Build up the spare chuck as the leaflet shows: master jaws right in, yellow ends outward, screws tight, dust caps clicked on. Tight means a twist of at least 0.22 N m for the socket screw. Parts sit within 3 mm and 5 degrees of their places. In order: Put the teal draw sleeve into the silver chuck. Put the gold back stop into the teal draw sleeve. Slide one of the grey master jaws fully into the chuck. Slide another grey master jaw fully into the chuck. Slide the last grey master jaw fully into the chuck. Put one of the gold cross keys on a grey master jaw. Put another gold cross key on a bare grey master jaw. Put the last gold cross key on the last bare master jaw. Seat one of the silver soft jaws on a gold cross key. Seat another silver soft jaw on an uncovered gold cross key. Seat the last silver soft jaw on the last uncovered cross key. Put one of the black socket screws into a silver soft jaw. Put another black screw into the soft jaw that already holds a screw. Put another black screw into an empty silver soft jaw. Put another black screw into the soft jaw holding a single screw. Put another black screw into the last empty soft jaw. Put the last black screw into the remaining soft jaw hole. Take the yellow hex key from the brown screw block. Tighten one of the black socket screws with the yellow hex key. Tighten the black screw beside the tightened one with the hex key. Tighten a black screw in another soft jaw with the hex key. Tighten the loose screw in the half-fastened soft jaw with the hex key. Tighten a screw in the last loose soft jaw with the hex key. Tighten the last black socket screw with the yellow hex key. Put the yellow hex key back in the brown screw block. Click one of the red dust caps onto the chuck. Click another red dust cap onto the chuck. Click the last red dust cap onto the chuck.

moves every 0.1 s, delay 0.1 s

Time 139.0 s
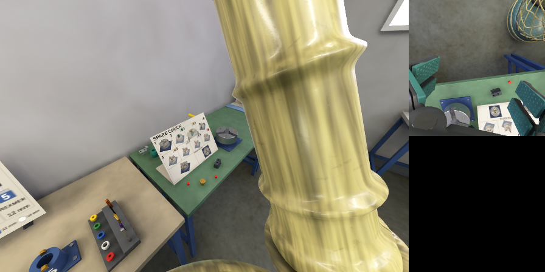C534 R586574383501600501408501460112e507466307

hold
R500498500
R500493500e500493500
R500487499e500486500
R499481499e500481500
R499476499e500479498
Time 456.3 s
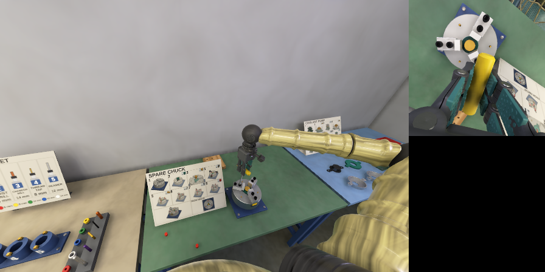C534 R554641380500600500415500448020e660571324

R499503500501501500500
R499502499501505500500
R499501499500511500500
R500500500500525500500
R500499500499541500500
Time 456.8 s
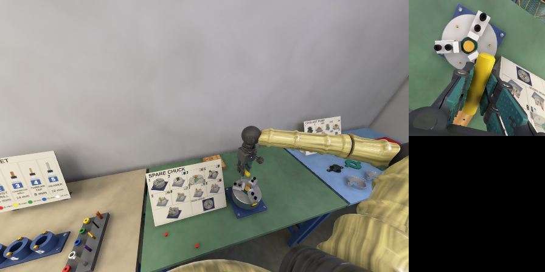C534 R554643380501600500409501459020e660571324

R500499499500549500500
R500499499500551500500
R500499499500552500500
R500499499500552500500
R500499499500552500500
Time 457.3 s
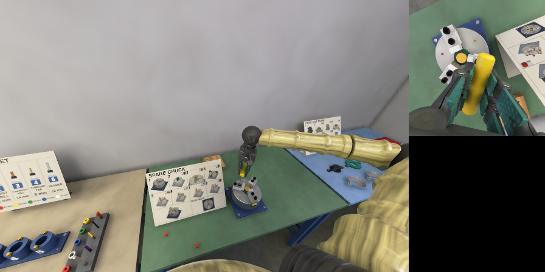C534 R555643380500600500413500548020e660571323

R500499499500552500500
R499499499500551500500
R499499499500551500500
R499499499500552500500
R499499499500552500500
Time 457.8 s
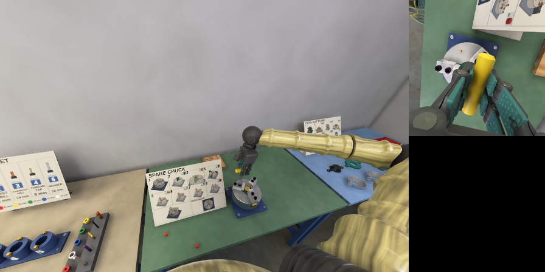C534 R555643379500600500481500598020e660571323

R499499499500552499500
R499499499500552499500
R499499499500552499500
R499499499500551499500
R499499499500551499500
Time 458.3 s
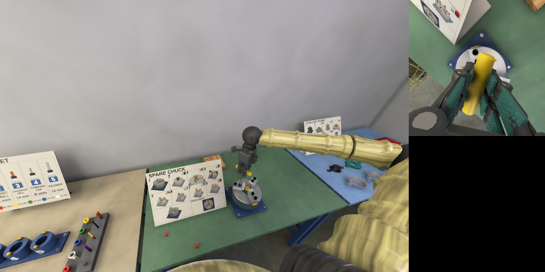C534 R555643379500600500577500564020e660571323

R498499499500552499500e499503502
R498499499500551499500
R499499499500543499500
R499499500500533500500
R499499500500529500500
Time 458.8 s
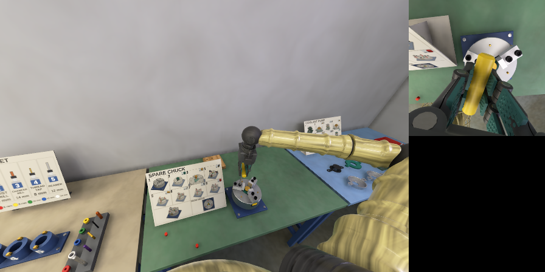C534 R554642379500600500598500481020e660572323

R499499500500528499500
R499499500500528499500
R499499500500527499500
R499499499500496500500
hold
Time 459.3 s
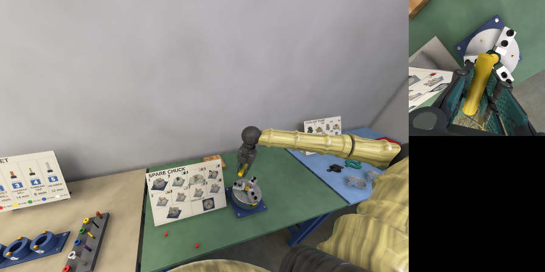C534 R554642379500600500580500440020e660571324

hold
hold
hold
R500499500500503500500
R500499500500507500500
R499500500500509500500
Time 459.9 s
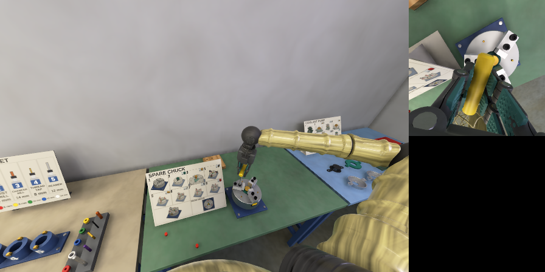C534 R554642379500600500586500449020e660571324

R499500499500509500500
R499499499500508500500
R499499499500507500500
R499499500500507500500
R499499499500499500500
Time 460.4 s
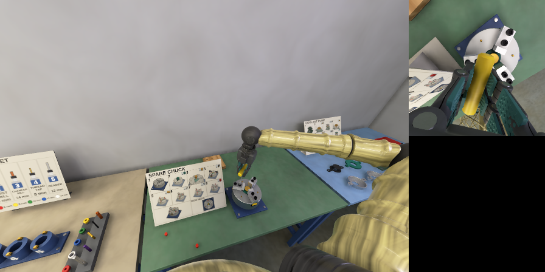C534 R554642379500600500578500438020e660571324

hold
hold
hold
hold
R499499500500492500500
R500497499500484500500
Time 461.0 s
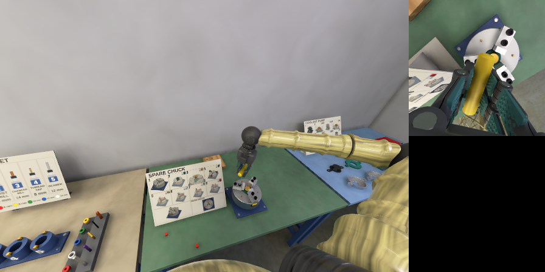C534 R554642379500600501579500438020e660571324

R500495499500488500500
R499493499
R499493500
R500493500500498500500
R501496498500490500500
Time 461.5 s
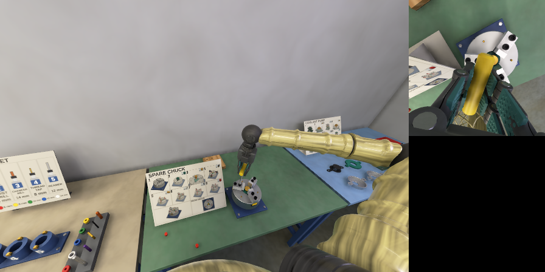C534 R554640379500600501587500451020e660571323

R503498495500480500500
R505499494500467500500
R506499493500456500500
R505499493500451500500
R505499494500450500500
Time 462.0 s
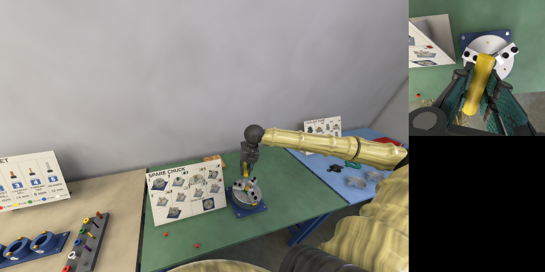C534 R556639377500600500600500497020e662574320

R505499494500450500500
R505499494500449501500
R504499494500449500500
R504499495500449500500
R504499495500449500500
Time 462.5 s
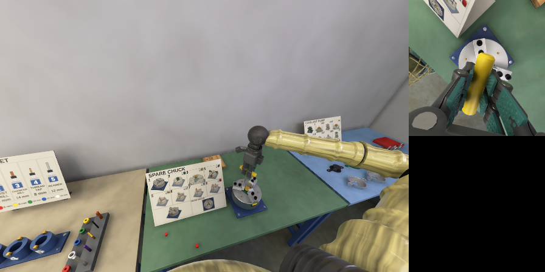C534 R559639374500600500561500579020e665578316

R504499495500449500500
R504500495500449500500
R504500495500449501500
R504499495500449501500
R504499495501449500500
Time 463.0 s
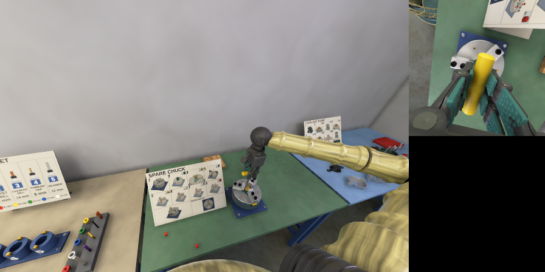C534 R562639371499600499470500595020e667581312

R504499495501449500500
R503499495500449500500
R504499494500449500500
R505499494500450500500
R505499494500450500500
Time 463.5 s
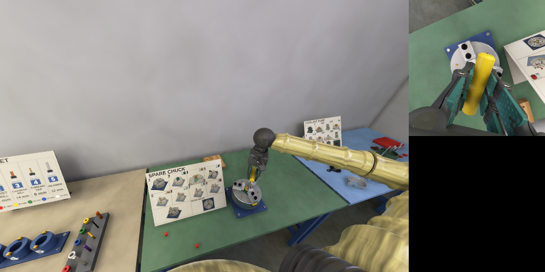C534 R564639368500600500405500530020e668585308

R505499494501450500500
R505499494501453500500
R505499494500457500500
R504499494500465500500
R503500495500475500500e503502493
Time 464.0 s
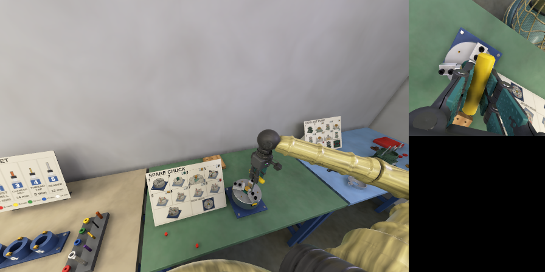C534 R567639365500600500417500445020e670590303

R502500497500486500500
R500499499500494500500
hold
hold
hold
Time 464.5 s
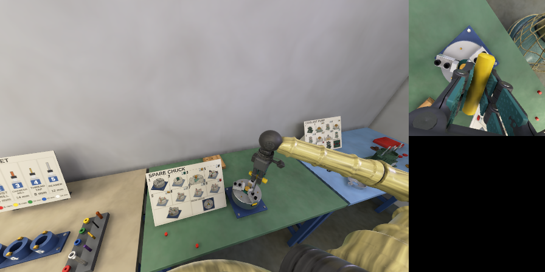C534 R568639364500600500433500426020e671590301

R500500500
R501502500500501500500
R501503500
R500503500
R499502500500513500500
R500501500500534499500
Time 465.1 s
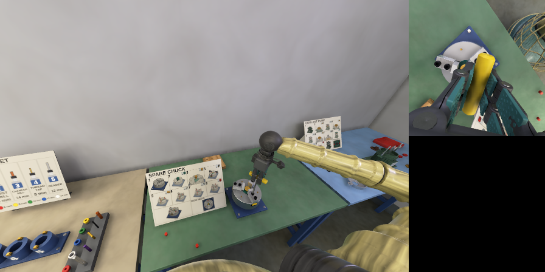C534 R569640364500600500432500426020e671591301

R500501500500547500500
R500501499500551500500
R500501499500552500500
R500500500500552500500
R500500500500552500500
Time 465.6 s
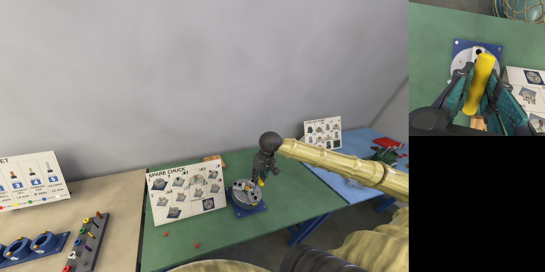C534 R569641364500600500400500499020e671591301

R500500500500552500500
R500500499500552500500
R499500499500552500500
R499500499500552500500
R499500500500551500500
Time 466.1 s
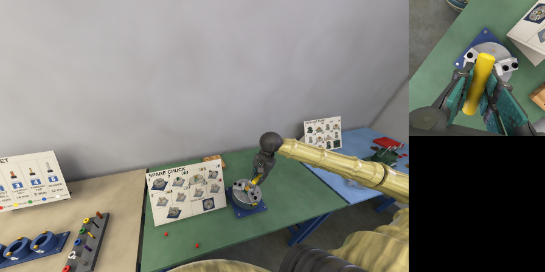C534 R570641364500600500443500582020e671592300

R499500500500550500500
R499500500501550500500
R499500499501550500500
R498500499501550500500
R498500500500550499500
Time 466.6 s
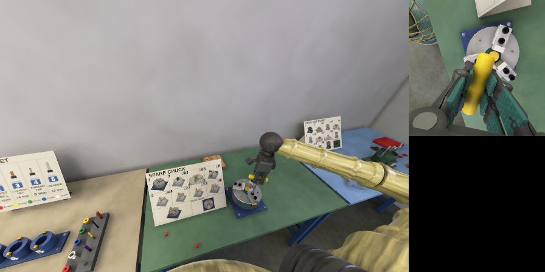C534 R570641364500600499534501594020e671592300

R498500500500550500500
R498500500500550500500
R498500500501549500500
R498500500501549500500
R498500500501550500500
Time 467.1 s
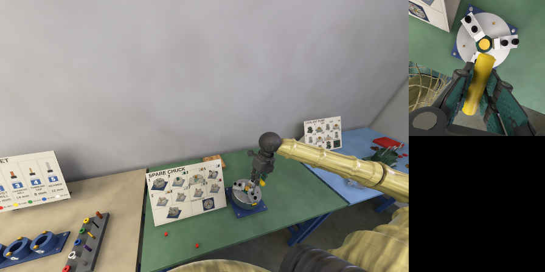C534 R569641364500600499596500529020e671591301

R498500501500550500500
R498500501500550500500
R498500501501551500500
R499500500501551500500
R499500501501552500500
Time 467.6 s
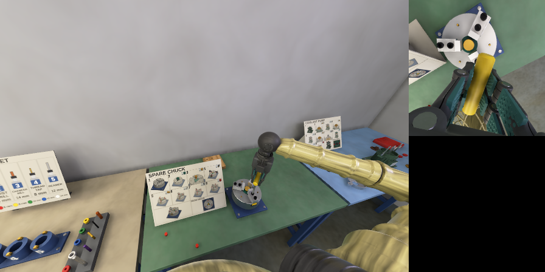C534 R568641364501600499580499439020e670591302

R499500501501552500500
R499500502500552500500
R499500502500552500500
R499498501501536501500
R499496500502510501500
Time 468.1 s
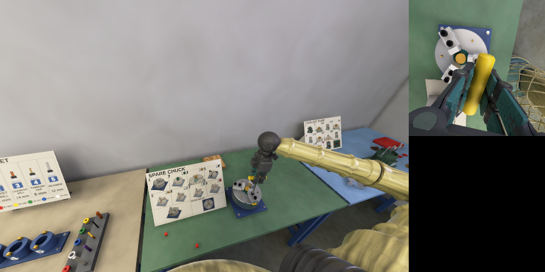C534 R568641365501600499494499400020e670590302

R499494499501493501500
R499494499500477500500
R499497498500461500500
R499499498500451500500
R500500498500449500500
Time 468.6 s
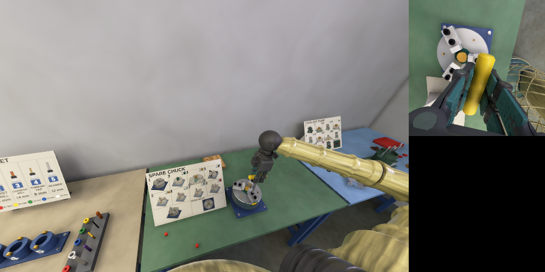C534 R568639365500600500517500401020e671591301

R500500498500449500500
R500499498501449500500
R500499498501448500500
R500499499500448500500
R500499499500449500500
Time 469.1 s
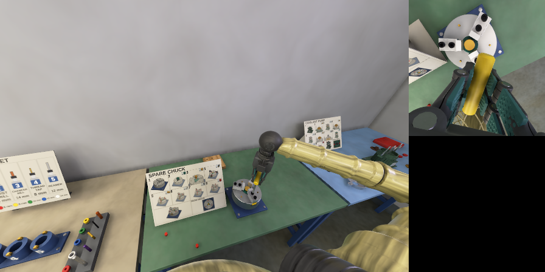C534 R569639364500600500590500457020e671592301

R500499499500449500500
R501500499500448501500
R501499500500448501500
R500499500500449500500
R500499500500449500500
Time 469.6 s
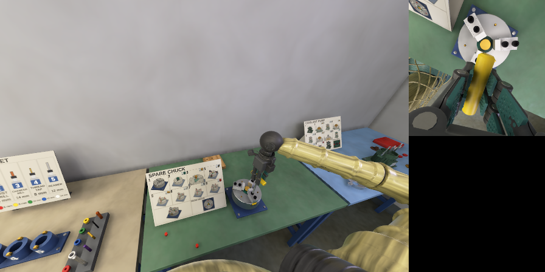C534 R569639364500600500586500551020e671592300

R500500500500449500500
R501500500501449500500
R500499501501448500500
R500499501500448500500
R499499501500448500500
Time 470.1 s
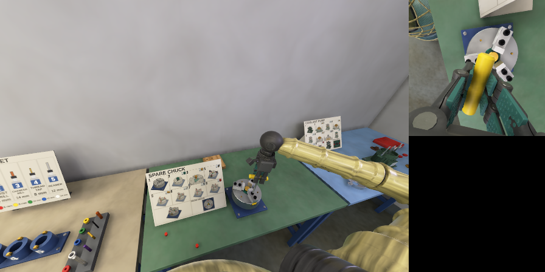C534 R570639364500600500508500600020e671592300

R499500500500449500500
R499499500500449500500
R499499501500449500500
R499499501500448500500
R499500500500448500500
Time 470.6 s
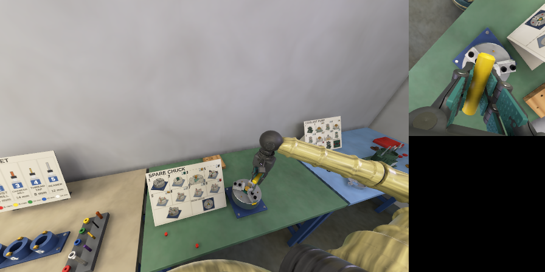C534 R569639365500600500422500563020e671591301

R499499500500449501500
R498499500500449501500
R498499500501448500500
R498499500501458500500
R499499500500479500500
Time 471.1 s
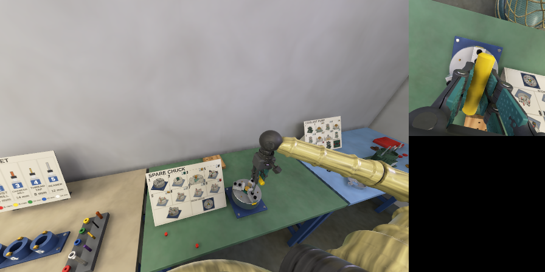C534 R569639365500600500402500481020e671591301

R499499499500494500500
hold
hold
R499500500
R499502500
